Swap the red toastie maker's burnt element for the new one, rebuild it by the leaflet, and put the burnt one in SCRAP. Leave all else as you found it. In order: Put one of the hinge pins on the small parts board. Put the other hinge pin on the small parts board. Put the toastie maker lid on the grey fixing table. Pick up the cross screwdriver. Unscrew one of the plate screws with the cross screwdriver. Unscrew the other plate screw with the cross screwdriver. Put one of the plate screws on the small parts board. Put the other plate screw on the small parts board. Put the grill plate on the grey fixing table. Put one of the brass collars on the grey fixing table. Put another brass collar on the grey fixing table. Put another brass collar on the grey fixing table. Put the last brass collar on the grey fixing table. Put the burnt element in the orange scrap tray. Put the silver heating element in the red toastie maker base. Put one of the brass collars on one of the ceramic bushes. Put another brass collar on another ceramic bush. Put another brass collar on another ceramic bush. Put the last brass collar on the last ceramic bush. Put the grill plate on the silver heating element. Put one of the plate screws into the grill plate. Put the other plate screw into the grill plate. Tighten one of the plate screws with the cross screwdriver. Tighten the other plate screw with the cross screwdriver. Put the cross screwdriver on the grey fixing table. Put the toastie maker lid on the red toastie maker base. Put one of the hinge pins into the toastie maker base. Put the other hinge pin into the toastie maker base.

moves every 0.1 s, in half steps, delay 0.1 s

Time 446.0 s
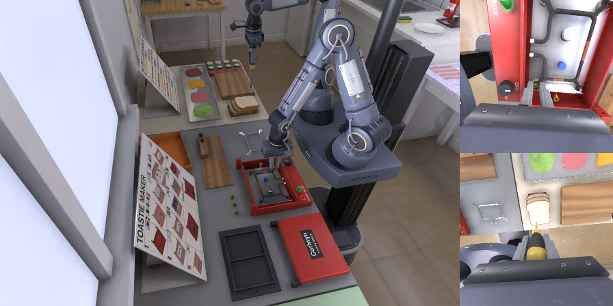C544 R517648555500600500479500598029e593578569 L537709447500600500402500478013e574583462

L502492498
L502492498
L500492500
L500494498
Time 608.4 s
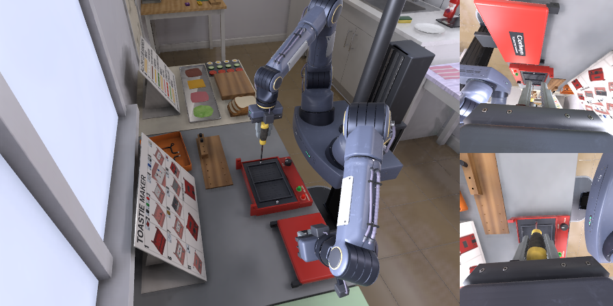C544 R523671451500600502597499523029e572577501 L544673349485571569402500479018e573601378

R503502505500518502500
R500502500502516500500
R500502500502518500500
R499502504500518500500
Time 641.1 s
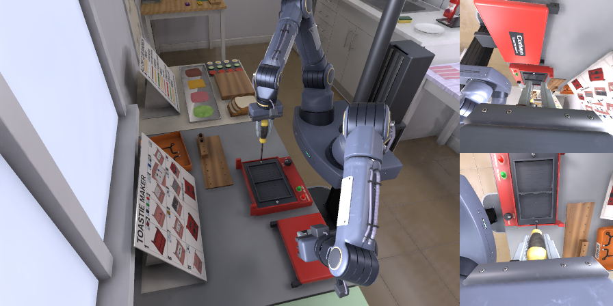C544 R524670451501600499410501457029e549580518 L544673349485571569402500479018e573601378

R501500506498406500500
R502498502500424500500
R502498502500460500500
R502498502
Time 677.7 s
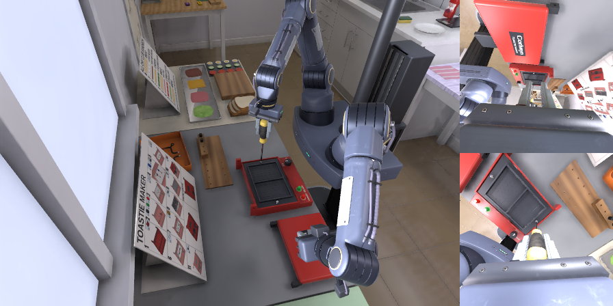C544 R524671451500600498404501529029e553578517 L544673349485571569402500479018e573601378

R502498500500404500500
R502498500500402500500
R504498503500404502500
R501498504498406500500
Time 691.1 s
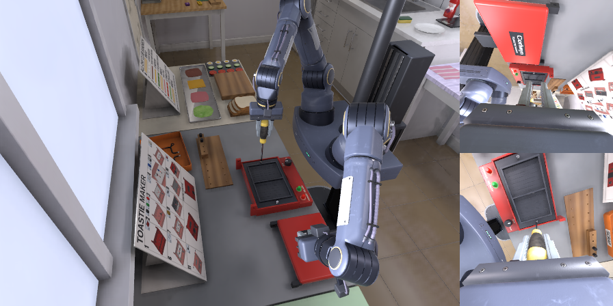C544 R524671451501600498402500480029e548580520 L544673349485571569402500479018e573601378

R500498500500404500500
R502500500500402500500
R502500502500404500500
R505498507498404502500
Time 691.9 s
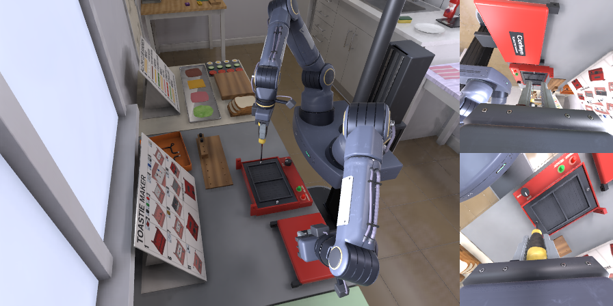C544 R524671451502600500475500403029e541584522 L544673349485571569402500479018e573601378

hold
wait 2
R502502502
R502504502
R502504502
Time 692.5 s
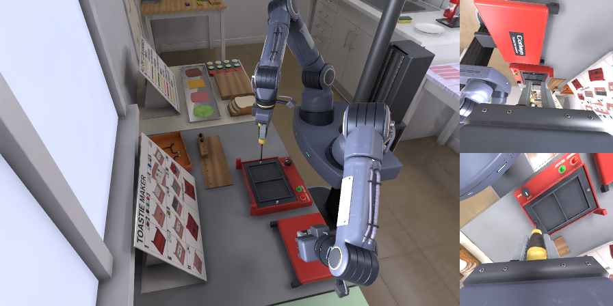C544 R524671451502600500475500403029e541584522 L544673349485571569402500479018e573601378

R501504504
R501504504
R502504502
R502504502
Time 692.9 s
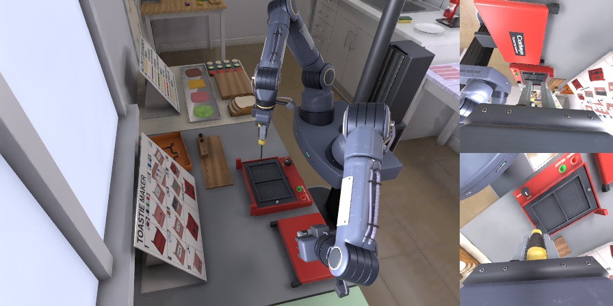C544 R524672451502600499474500403029e540584522 L544673349485571569402500479018e573601378

hold
hold
hold
hold
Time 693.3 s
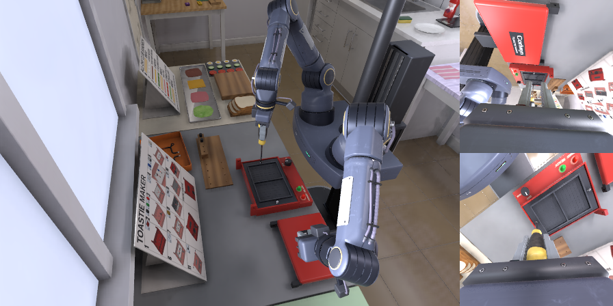C544 R524672451502600500474500403029e540585522 L544673349485571569402500479018e573601378

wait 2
R501504504
R501506504
R501506504500512500500
R501506504500536500500
R501506504500554500500
R501506504500560500500
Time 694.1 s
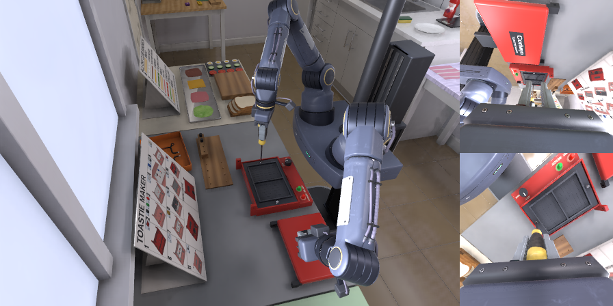C544 R524672451502600499460500408029e542584522 L544673349485571569402500479018e573601378

R502506500502562500500
R502506500502562500500
R501506504500562500500
R502506502500562500500
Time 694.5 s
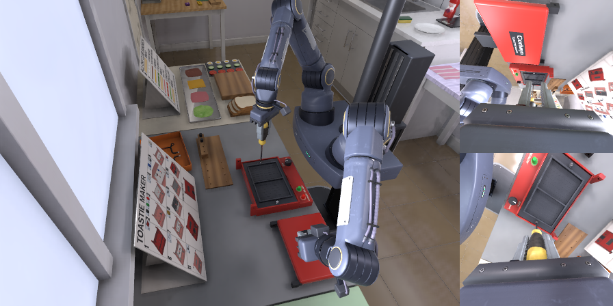C544 R524672451501600499425500434029e545582520 L544673349485571569402500479018e573601378

R501506504500562500500
R501506504500562500500
R502506502500564500500
R501506504500562500500
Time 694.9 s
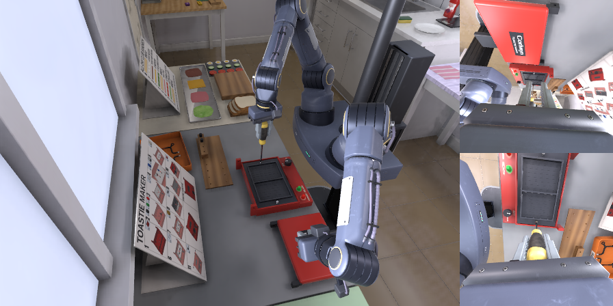C544 R524672451501600498404500471029e548580519 L544673349485571569402500479018e573601378

R503506505500562500500
R502506502500564500500
R502506500502562500500
R502506500502562500500
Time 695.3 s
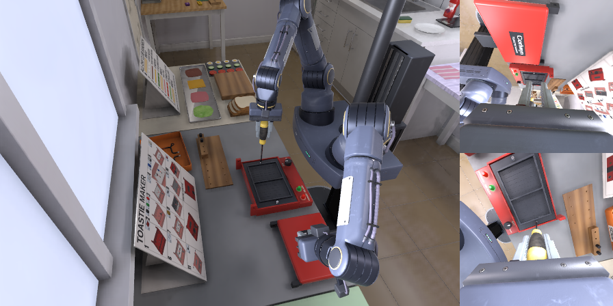C544 R524672451500600498401500515029e551579517 L544673349485571569402500479018e573601378

R502506502500562500500
R501506506498564500500
R501506506498562500500
R502506502500562500500
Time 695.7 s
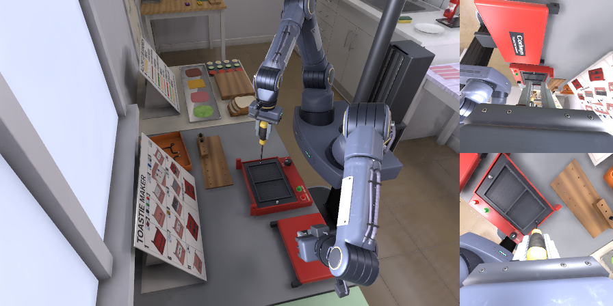C544 R524672451499600498416501555029e554578516 L544673349485571569402500479018e573601378

R504506501502562500500
R504506501502564500500
R502508502500564500500
R501506506498562500500
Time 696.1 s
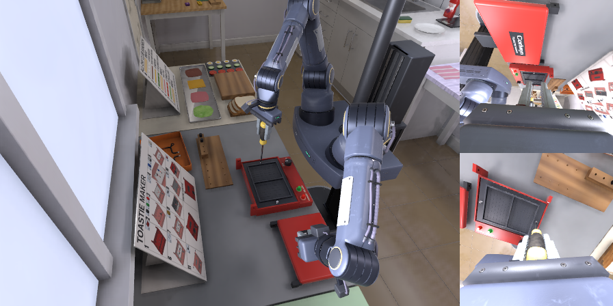C544 R524672451498600499447500585029e557577513 L544673349485571569402500479018e573601378

R501506506498564500500
R502506502500564500500
R502506500502562500500
R502508500502564500500
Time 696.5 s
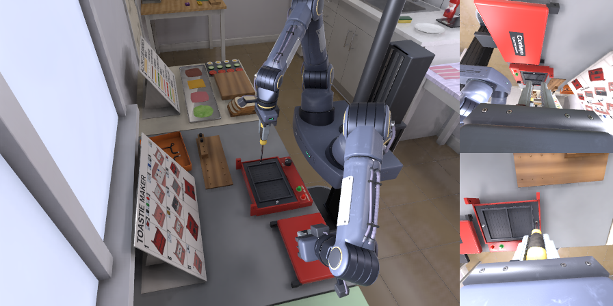C544 R524672451499600499487500599029e560577510 L544673349485571569402500479018e573601378

R502506502500556500500
R502498502500490500500
hold
hold
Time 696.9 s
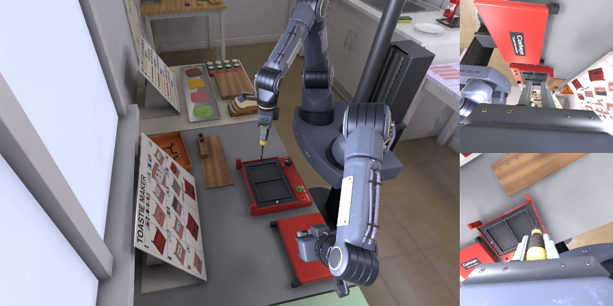C544 R524672451498600500500500600029e561577510 L544673349485571569402500479018e573601378

hold
hold
R502492502500504500500
R502484502500508500500
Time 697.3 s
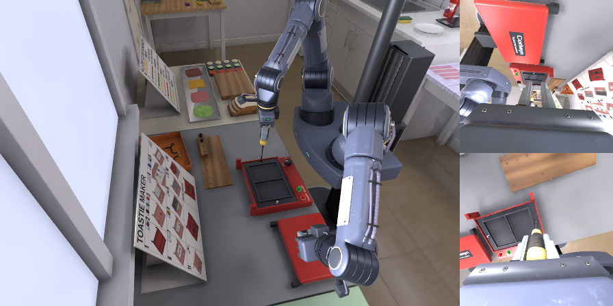C544 R524672451498600500499500600029e561577510 L544673349485571569402500479018e573601378

R500474502500514498500
R502466502498518498500
R503464490498520498500
R510468475500518500500
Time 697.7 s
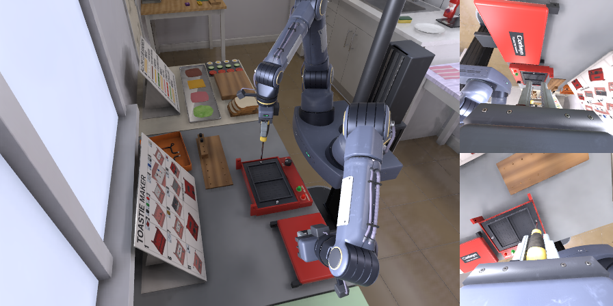C544 R524666450500600500511500599029e562576511 L544673349485571569402500479018e573601378

R512480459
R511490453500504500500
R511496449
R513498449
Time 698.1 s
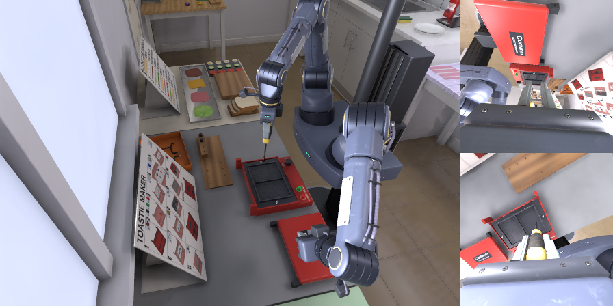C544 R526663440500600500516500599029e563578504 L544673349485571569402500479018e573601378

R515498448
R513498447
R513498447
R513496447
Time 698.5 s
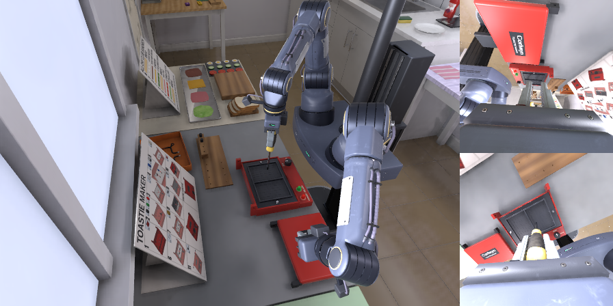C544 R528663429500600500516500599029e563581496 L544673349485571569402500479018e573601378

R514496445
R514496445
R514496445
R516496446
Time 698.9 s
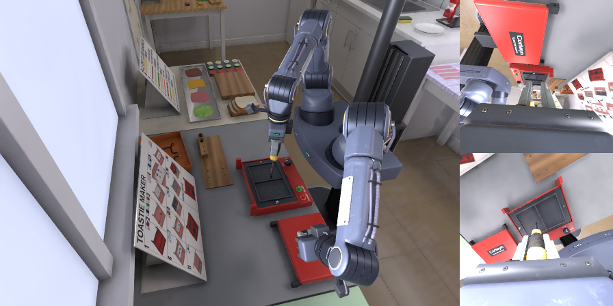C544 R531662417500600500516500599029e563587487 L544673349485571569402500479018e573601378

R515496448
R513498447
R511502447
R511508451
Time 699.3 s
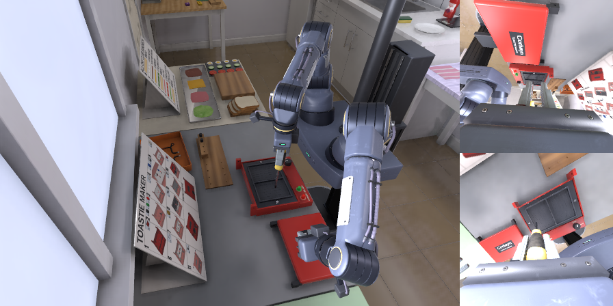C544 R533662406500600500516500599029e563593478 L544673349485571569402500479018e573601378

R511520465
R506528483
R503526496
R502516502
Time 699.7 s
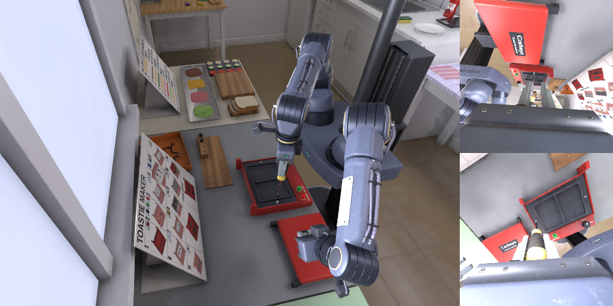C544 R534667401500600500516500599029e563598473 L544673349485571569402500479018e573601379

R501508504
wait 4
R502498502
R504500501
hold
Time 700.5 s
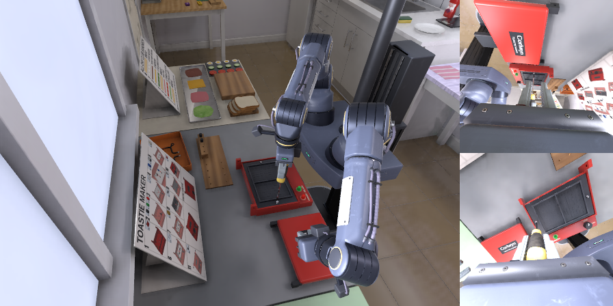C544 R534669401500600500516500599029e563598473 L544673349485571569402500479018e573601378

R504500501
hold
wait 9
R502496502
hold
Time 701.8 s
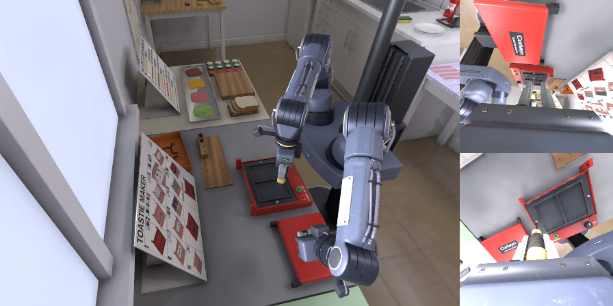C544 R534669400500600500516500599029e563598473 L544673349485571569402500479018e573601378

hold
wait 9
R501500504
R501502504
R502502502
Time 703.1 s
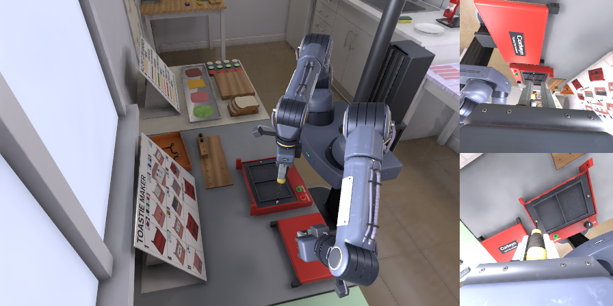C544 R534669400500600500516500599029e563598473 L544673349485571569402500479018e573601378

R502502502
R502502502
R501502504
R501502504
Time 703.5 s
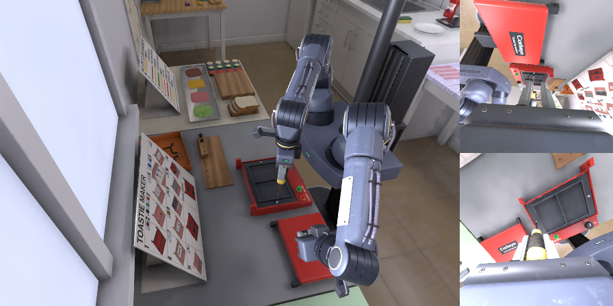C544 R534670400500600500516500599029e563598473 L544673349485571569402500479018e573601378

R502502502
R502502502
R504502503
R504502503
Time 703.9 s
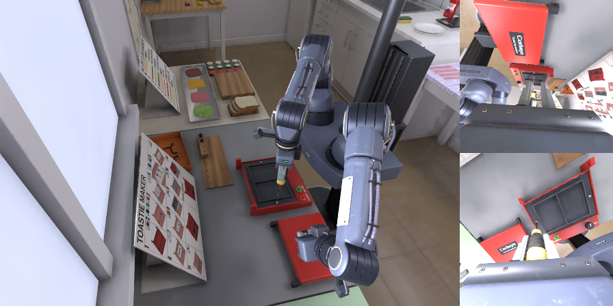C544 R534671400500600500516500599029e563599473 L544673349485571569402500479018e573601378

R502502502
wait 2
R502504502
R502498502
hold
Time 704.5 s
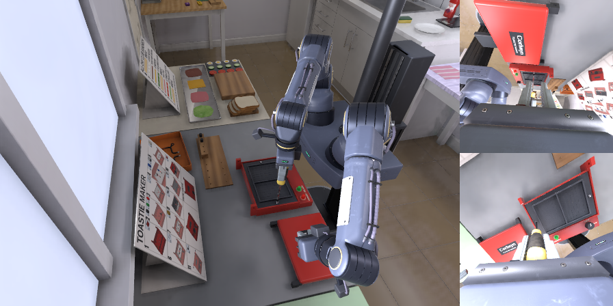C544 R534671400500600500516500599029e563599473 L544673349485571569402500479018e573601378

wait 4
R502500502
R502502502
R502504502
hold
hold
hold
R504502503
hold
hold
R502502502
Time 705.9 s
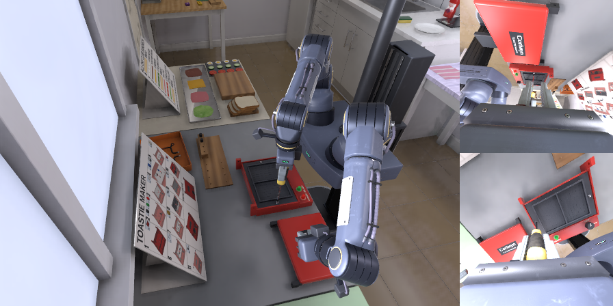C544 R535671400499600500516500599029e563599473 L544673349485571569402500479018e573601378

hold
R499502504
hold
hold
R500504502
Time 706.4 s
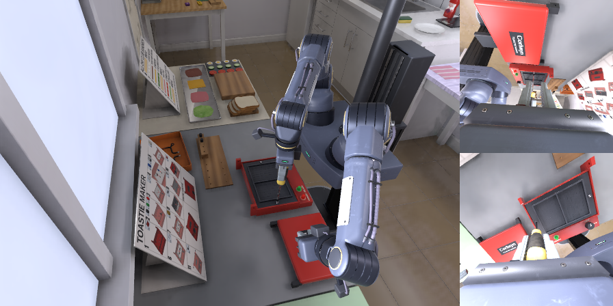C544 R534671400500600500516500599029e563599473 L544673349485571569402500479018e573601378

hold
R502502502
hold
hold
